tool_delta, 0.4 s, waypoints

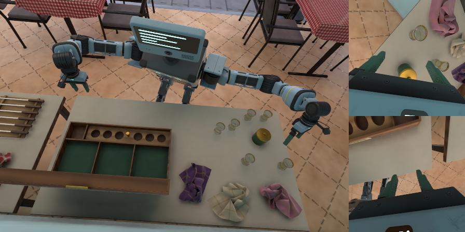R -454 819 625, 0 100 0, -100 0 5, 50. L 680 860 378, -7 95 -32, -87 -22 -45, 110. Base. Camera 1022, 5 86 50, 100 -6 0

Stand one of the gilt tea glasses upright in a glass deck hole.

R500500500 L547528540514509497500
